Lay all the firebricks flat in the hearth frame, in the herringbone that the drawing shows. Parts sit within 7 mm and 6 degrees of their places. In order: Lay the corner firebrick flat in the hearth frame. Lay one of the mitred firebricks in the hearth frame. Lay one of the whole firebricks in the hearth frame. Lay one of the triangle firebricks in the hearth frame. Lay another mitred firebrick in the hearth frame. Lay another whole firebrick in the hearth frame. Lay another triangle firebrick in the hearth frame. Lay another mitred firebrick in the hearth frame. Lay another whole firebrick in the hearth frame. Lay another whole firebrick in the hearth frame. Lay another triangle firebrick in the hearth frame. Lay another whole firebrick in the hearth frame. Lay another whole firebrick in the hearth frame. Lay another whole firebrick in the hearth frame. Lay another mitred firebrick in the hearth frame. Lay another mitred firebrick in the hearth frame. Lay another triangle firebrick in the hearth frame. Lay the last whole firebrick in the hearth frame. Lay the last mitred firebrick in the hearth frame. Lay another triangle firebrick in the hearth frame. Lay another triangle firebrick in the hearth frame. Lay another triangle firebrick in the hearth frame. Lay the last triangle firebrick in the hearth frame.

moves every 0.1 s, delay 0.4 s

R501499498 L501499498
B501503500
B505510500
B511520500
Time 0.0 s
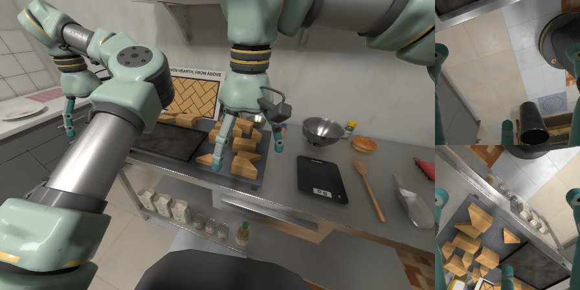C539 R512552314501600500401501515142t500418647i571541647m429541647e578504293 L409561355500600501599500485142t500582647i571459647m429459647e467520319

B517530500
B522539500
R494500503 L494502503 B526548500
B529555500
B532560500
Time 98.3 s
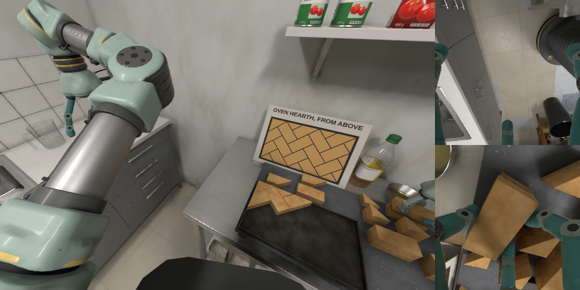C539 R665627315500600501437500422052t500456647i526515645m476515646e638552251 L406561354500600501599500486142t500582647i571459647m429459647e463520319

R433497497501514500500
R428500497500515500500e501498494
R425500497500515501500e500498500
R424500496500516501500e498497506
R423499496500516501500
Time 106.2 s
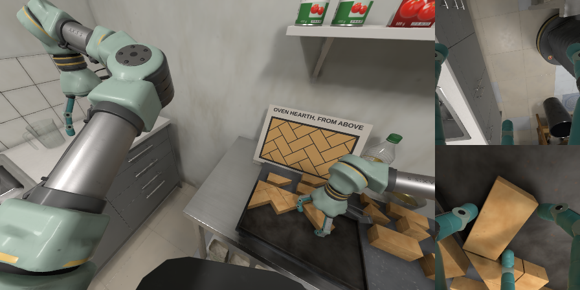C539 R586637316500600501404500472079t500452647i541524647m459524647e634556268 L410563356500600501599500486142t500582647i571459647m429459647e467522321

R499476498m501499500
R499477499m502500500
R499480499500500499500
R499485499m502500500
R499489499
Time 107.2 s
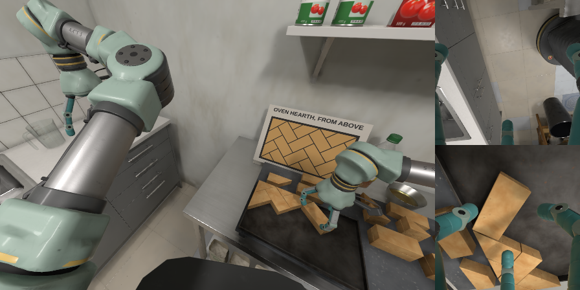C539 R586626316501600501404501472080t500452647i541524647m458524647e635551267 L410563356500600501599500486142t500582647i571459647m429459647e467522320

R501490500
R509486502t500504499i495497499m505497499
R519485504t500503500i497498500m503498500
R532488507i497498500m503498500
R543492510t500506500i493496499m507496499
R553495514t500505500i496498500m504497500e507496485
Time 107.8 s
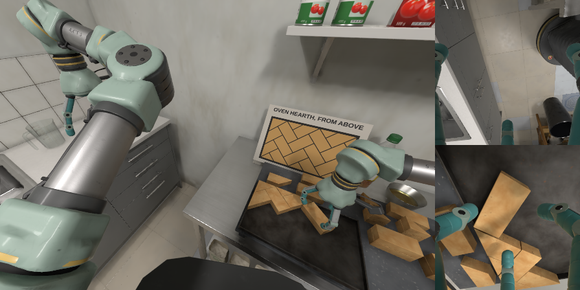C539 R586624316501600501404501472078t500453646i541524647m459524647e635550267 L410563356500600501599500486142t500582647i571459647m429459647e467522320

R560496517t500505500i496498500m504497500e506496487
R564496518t500505500i497498500m503498500
R565497517501499500500t500502500
R564499516t500505499i493496499m507496499
R563500516t500505500i496498500m504498500
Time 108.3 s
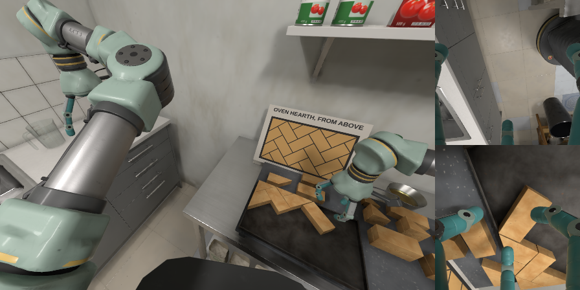C539 R602622321501600501404501472063t500460646i534520646m466520646e638549261 L410563356500600501599500486142t500582647i571459647m429459647e467522320

R561499516i497498501m504498501
R559499515t500504501i497498501m503498501
R554497513t500504500m504498500
R549498511t500505500i496498500m505497500
R540503509t500503500i498499500m502499500
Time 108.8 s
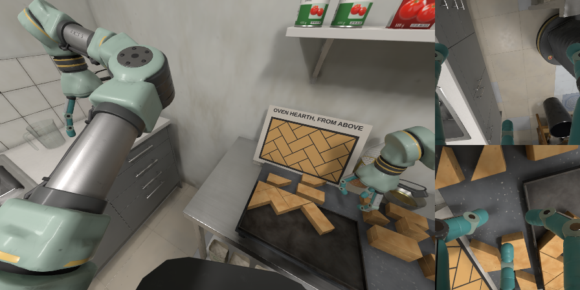C539 R622620326500600501404500472050t500467646i528516646m471516646e636548257 L407562354500600501599500486142t500582647i571459647m429459647e464520319

R530511507t500504499i495497498m505497498
R518518504t500502500i498499500m502499500
R508521502t500503499i496498499m504498499
R502520500t500500501i500500501m500500501
R499517500t500503499i496498499m504498499
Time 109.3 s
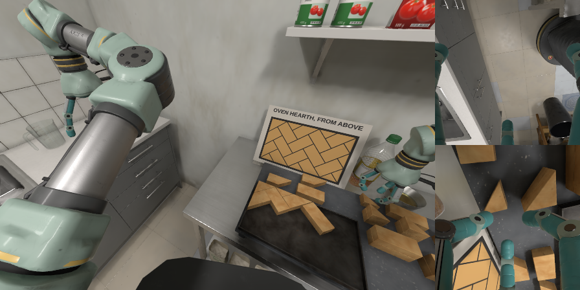C539 R640621331500600501404500471039t500472646i524514646m476513646e634549260 L406561354500600501599500486142t500582647i571459647m429459647e464520319

R498512499t500500501i501500501m499501501
R498507499
R498504499i502501501
Rt500499500
hold
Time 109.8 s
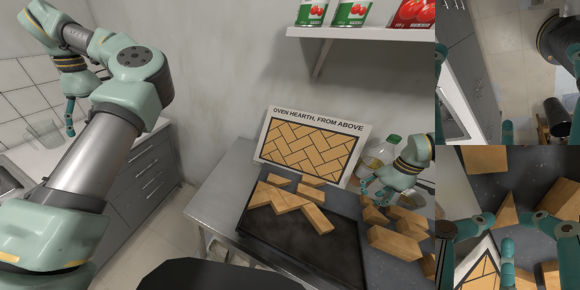C539 R643628332500600501404501471032t500475646i521512646m480512646e633552262 L406561354500600501599500486142t500582647i571459647m429459647e464520319

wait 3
R498500499
R498503498
R498505498
R498506497
R498506497
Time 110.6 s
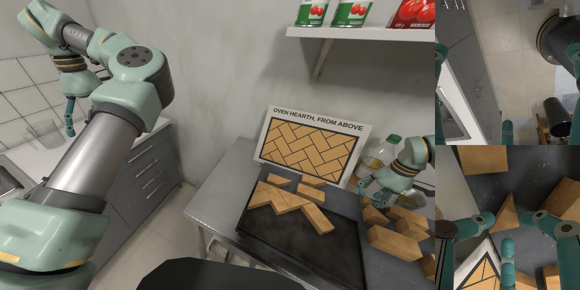C539 R642630332500600502404501471036t500474647i522513647m478513647e633553262 L406561354500600501599500486142t500582647i571459647m429459647e464520319

R498505498
R498505499
R498505500
R498505500
R498504499
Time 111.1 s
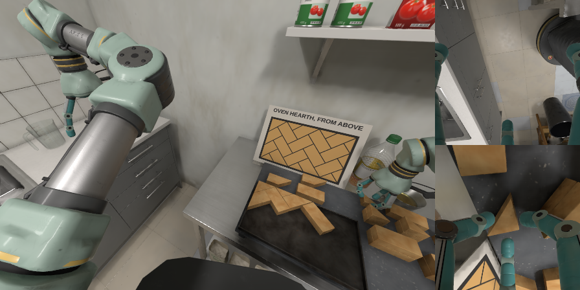C539 R642633332500600501404501471036t500474647i522513647m478513647e633555262 L406561354500600501599500486142t500582647i571459647m429459647e464520319

hold
hold
hold
hold
R499499499t500505500i495498500m505497500
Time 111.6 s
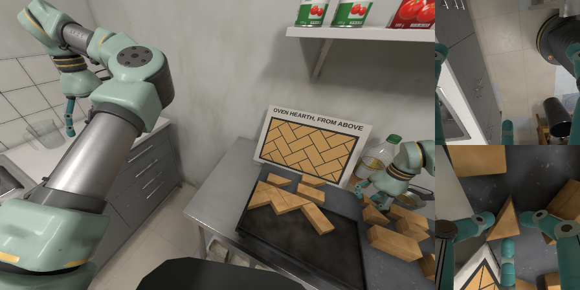C539 R642635332500600502404501472036t500474647i522513647m478513647e633556263 L406561354500600501599500486142t500582647i571459647m429459647e464520319

hold
Rt500505500i495497500m505497500
Rt500505500i495497500m505497500
Rt500502499i498498499m503498499
Rt500505498i494496497m507496497
Rt500508496i490494494m510494494
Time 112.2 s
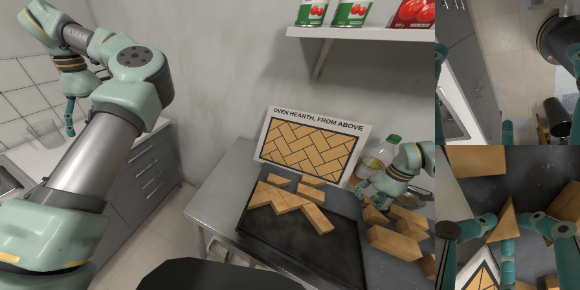C539 R642636332500600502404501472027t500478647i519511647m482511647e633556263 L406561354500600501599500486142t500582647i571459647m429459647e464520319

Rt500509496i488493494m511493494
hold
Ri490494495
hold
hold
hold
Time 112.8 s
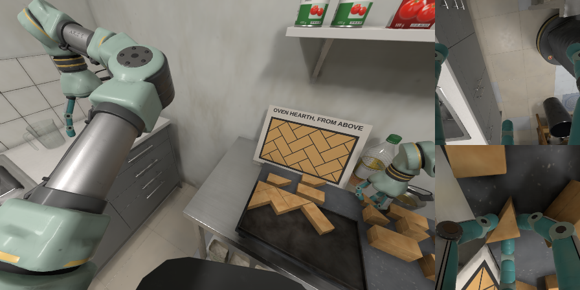C539 R642636332500600502404501471024t500479646i517510646m484510647e633556263 L406561354500600501599500486142t500582647i571459647m429459647e464520319

hold
R498497498
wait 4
R499494499
R499490499
R499482499
R498475498
R498466499
R497460499499499500500
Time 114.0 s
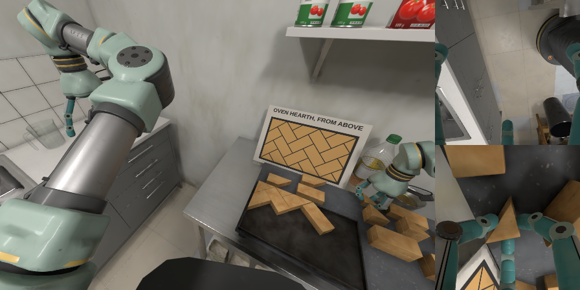C539 R642636332500600502404501471024t500479646i517510646m484510647e633556263 L406561354500600501599500486142t500582647i571459647m429459647e464520319

R487463497499494500500
R475471494499488500500e500483498
R462482491500482500500e501486496
R453491489500478500500e501490496
R447496488500476500500
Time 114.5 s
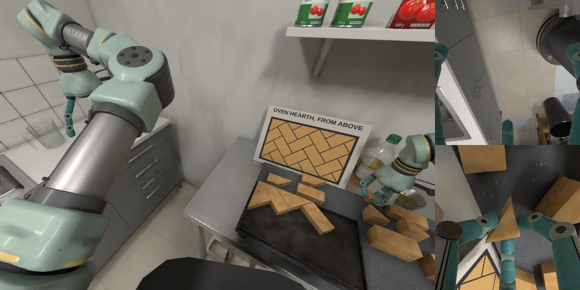C539 R642626332500600501404501471024t500479646i517510646m484510647e634550261 L406561354500600501599500486142t500582647i571459647m429459647e464520319

R445499487499475500500
R445500487500475500500
R447501487500475500500
R450501488500476500500
R453501489500477501500
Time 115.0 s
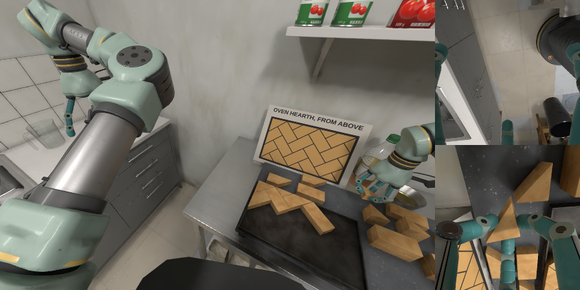C539 R628620329500600501414501449024t500479646i517510646m484510647e635546259 L406561354500600501599500486142t500582647i571459647m429459647e464520319

R458500490499479501500
R462500490499481501500
R465500490500483500500t500509496m509492495
R468500491500485500500
R473503493500488500500
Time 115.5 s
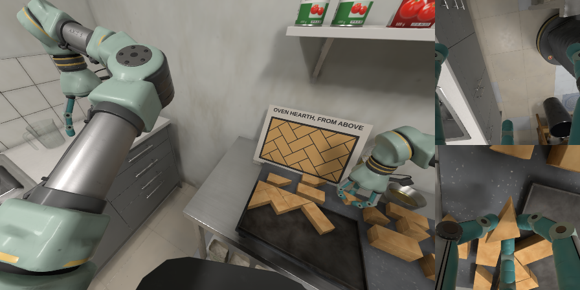C539 R609621325500600501434501425024t500479646i517510646m484510647e634546260 L406561354500600501599500486142t500582647i571459647m429459647e464520319

R478507495500491500500
R485511496500494500500
R491512497
R495510497
R497507498
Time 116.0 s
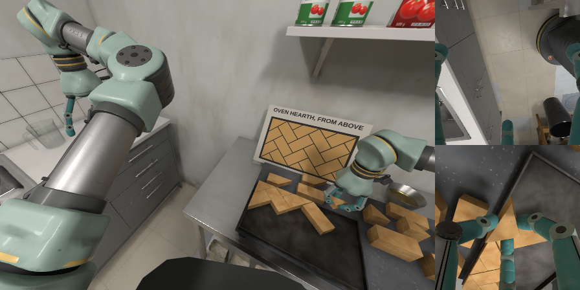C539 R597622321500600500450500413024t500479646i517510646m483509647e633545263 L407561354500600501599500486142t500582647i571459647m429459647e464520319

Ri491493495
hold
R499499499
hold
hold
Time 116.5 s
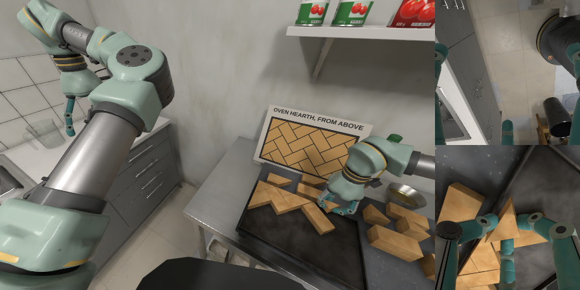C539 R594626321500600500454500411024t500479646i517510646m483509647e632547264 L407561354500600501599500486142t500582647i571459647m429459647e464520319

hold
hold
hold
R500499499
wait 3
Ri492493496m510493495
R498500499500499500500
R498502500
R498504501
R498505501
R498505501
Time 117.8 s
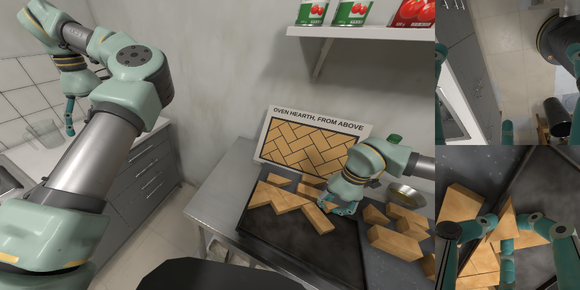C539 R595627321500600500454500411024t500479646i517510646m483509647e632548264 L407561354500600501599500486142t500582647i571459647m429459647e464520319

R497505501501500500500
R497504500
R496504500
R497503499
R498503499
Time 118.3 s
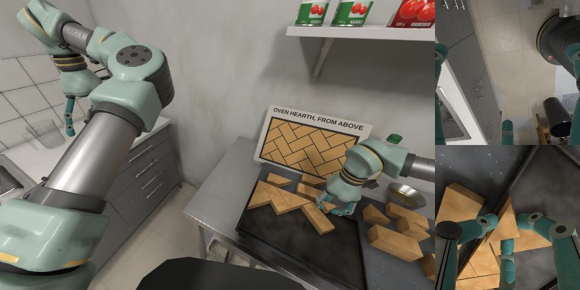C539 R594629321500600500454500411024t500479646i517509646m484509647e632549265 L407561354500600501599500486142t500582647i571459647m429459647e464520319

hold
hold
hold
hold
Rt500505498i496497498m505496498
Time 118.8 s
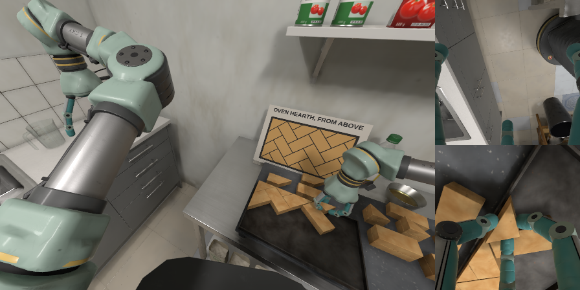C539 R594631322499600501454501411024t500479646i517509646m484509647e632550265 L407561354500600501599500486142t500582647i571459647m429459647e464520319

Rt500501500i499500500m501500500
Rt500499500i501501500m499501500
Rt500497500i502501500m497501500
R499499499t500496500i503502500m496502500
Rt500495500i504502500m493503500
Rt500498500i504502500
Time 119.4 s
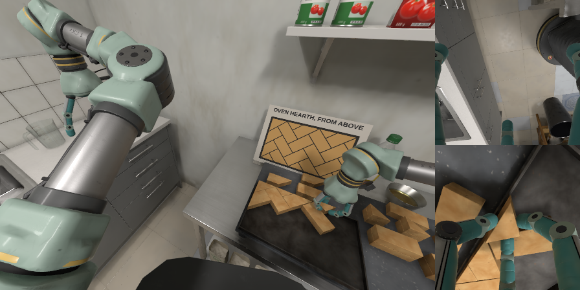C539 R594631322499600501454501411026t500477647i518510647m483510647e632550265 L407561354500600501599500486142t500582647i571459647m429459647e464520319

Rm495503500
hold
Rm498502500
hold
hold
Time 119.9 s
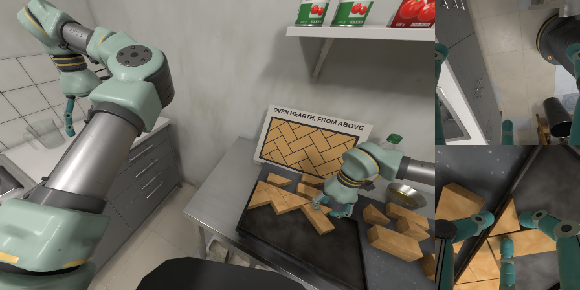C539 R594631322499600501454501411037t500473647i523513647m477513646e632550265 L407561354500600501599500486142t500582647i571459647m429459647e464520319

R499496499
R499493499
R498488499m500500501
R498484499m501499500
R498482499
R498483499
R499486499
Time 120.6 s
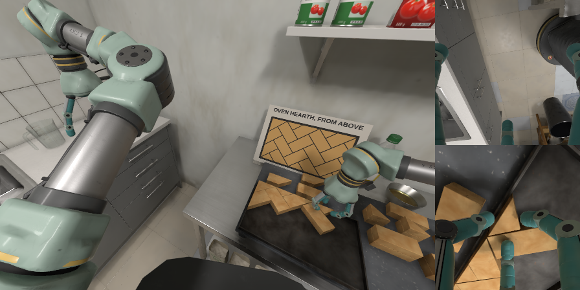C539 R594630322500600501454501411039t500473647i523513647m475514646e632550265 L407561354500600501599500486142t500582647i571459647m429459647e464520319

R499490499
R499494499
hold
hold
hold
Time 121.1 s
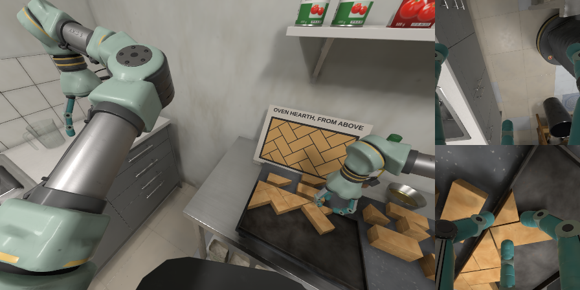C539 R593625322500600501454501411038t500473647i523513647m476514646e632547265 L407561354500600501599500486142t500582647i571459647m429459647e464520319

R499494499
R500489497t500499500i501501500
R504485491
R510483483t500497500i502502500m498501500
R518487471e512494473
R525492461t500497500i503502500m497502500
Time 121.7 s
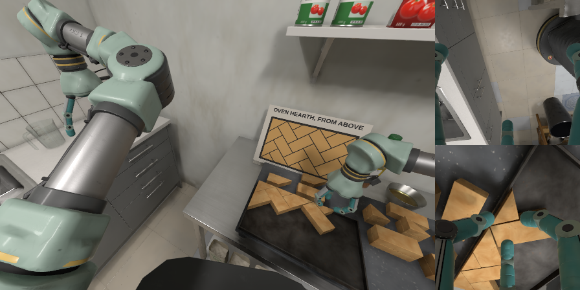C539 R593624322500600501454501411038t500473647i523513647m476514646e632547264 L407561354500600501599500486142t500582647i571459647m429459647e464520319

R531497451501501499500t500498500
R534499444t500497500i503502500m497502500
R536500440502501499500t500497500i503501500
R536498439t500497500i503502500m497502500
R537497438502500499500t500497500i503502500m497502500
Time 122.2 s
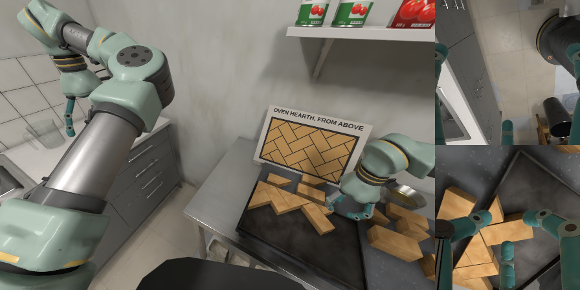C539 R599620314500600501454501411045t500470647i526515647m474515646e636545257 L407561354500600501599500486142t500582647i571459647m429459647e464520319

R537496438501500498500t500497500i503502500m497502500
R538496438502500498500t500496500i503502500m497502500
R537496438i503501500m497502500e493534423
R538497438502501498500t500496500i503502500m497502500
R538498438i503502500m497502500
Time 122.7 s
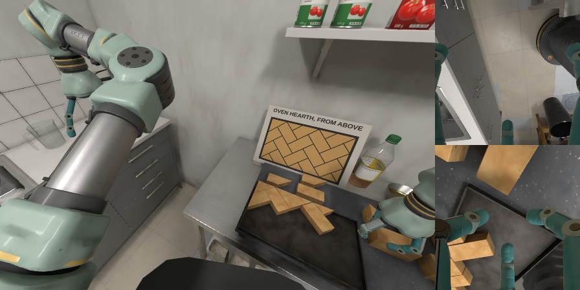C539 R613620293501600504453504412054t500465647i530518647m470517647e642550230 L406562355500600501599500486142t500582647i571459647m429459647e464521319

R538500439t500497500i503502500m497502500
R539502441501501499500t500497500i503502500m497502500
R538502444t500497500i503501500m497501500e475516445
R536502448501500498500t500496500i503501500m497501500
R532500451i503501500
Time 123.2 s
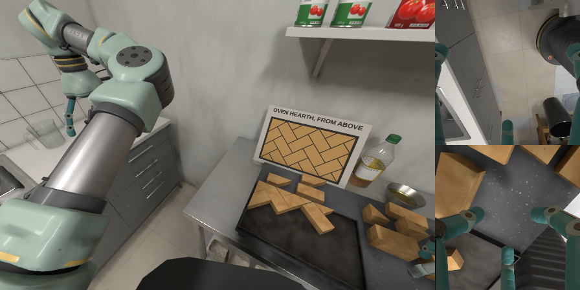C539 R634622272503600507452507412065t500460647i535520647m465520647e642568198 L412565360500600501599500485142t500582647i571459647m429459647e469524324

R529501456m498501500
R523506464
R517513473i501501500
R509519483500501500500e492510490
R503522491
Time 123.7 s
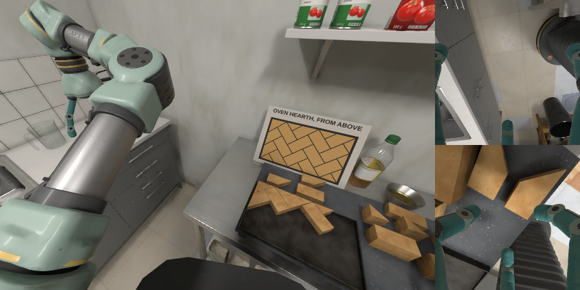C539 R647624253504600508452509413073t500455647i539522647m462522646e633573179 L412566360500600501599500485142t500582647i571459647m429459647e469524325

R499521496
R497517498
R497512498
R497507498
R498503498
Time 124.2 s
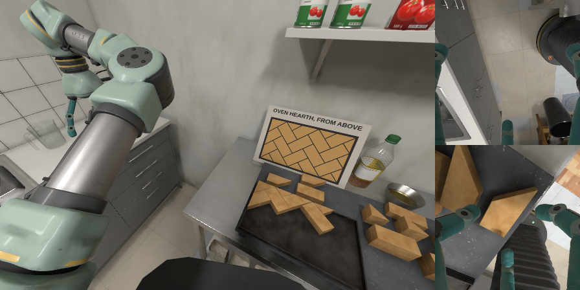C539 R651630246504600508452509413074t500455647i539523647m461522646e629574174 L412565360500600501599500485142t500582647i571459647m429459647e469524325

hold
R499500499
hold
hold
hold
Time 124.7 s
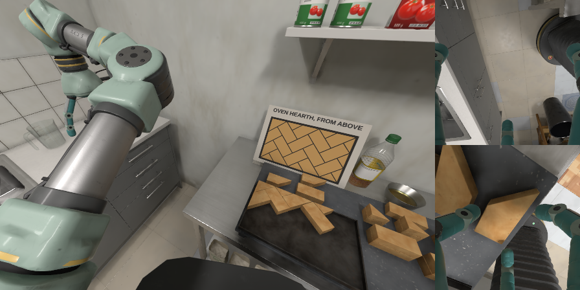C539 R651634246504600508452509413074t500455647i539523647m461522646e629576174 L412565360500600501599500485142t500582647i571459647m429459647e469524325

hold
R498500499
R498502500
R498504500501499500500
R498505499
R499506499
R499506499
R499506499
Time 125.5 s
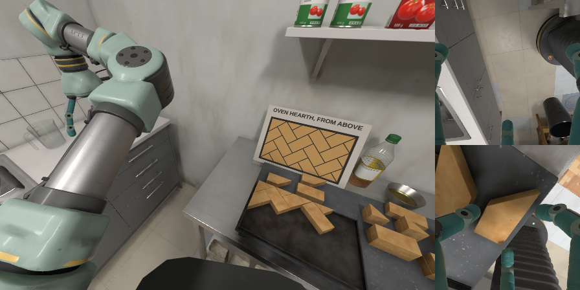C539 R651635246504600508452509413074t500455647i539523647m461522646e629577174 L412565360500600501599500485142t500582647i571459647m429459647e469524325

R499506499
R498506499
R498506499
R499504499
R499502499
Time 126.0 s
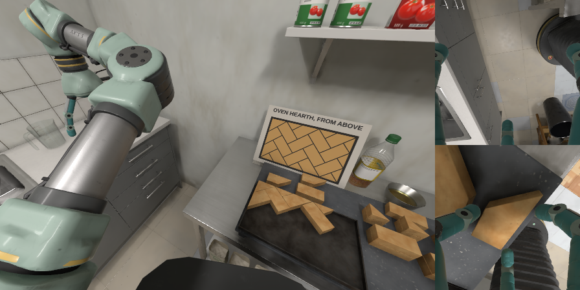C539 R651637246504600509452509413074t500455647i539523647m461522646e628577174 L412565360500600501599500485142t500582647i571459647m429459647e469524325

hold
hold
hold
Rt500505500i496498500m504498500
hold
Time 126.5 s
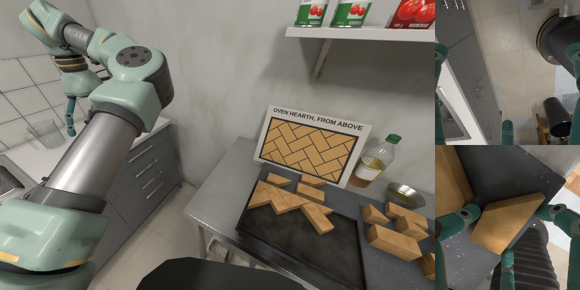C539 R651640246504600509452510413074t500455647i539523647m461522646e628578174 L412565360500600501599500485142t500582647i571459647m429459647e469524325

Rt500506500i496497500m504498500
Rt500499500i496497500m504498500
Ri496497500m501499500
Ri495497500m499500500
Ri495497500m499500500
Ri495497500
Ri495497499
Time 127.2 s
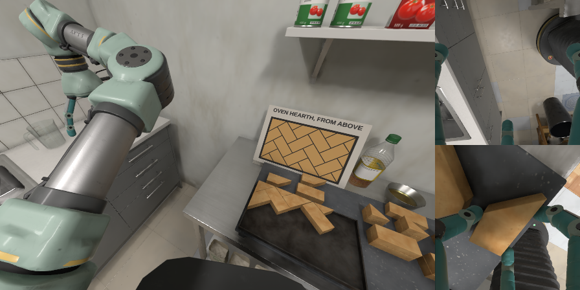C539 R651640246504600509452510413067t500458647i536521647m465521647e628578174 L412565360500600501599500485142t500582647i571459647m429459647e469524325

Rt500502499i499498499m501499500
Rt500507499i495496498m506496499
Rt500511498i491493497m511493497
Rt500512498i488492496m513493497
Ri490492497m509493498
